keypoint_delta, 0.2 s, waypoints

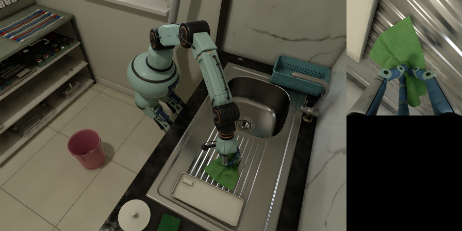R 216 863 455, 12 95 -30, 33 25 91, 6, tips 0 0 146, -2 16 144, -16 6 141. Base. Camera 1714, -1 77 64, 100 1 0

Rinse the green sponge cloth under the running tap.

R515505530497498495502502509t500522484i483473480m516494491 B500500500
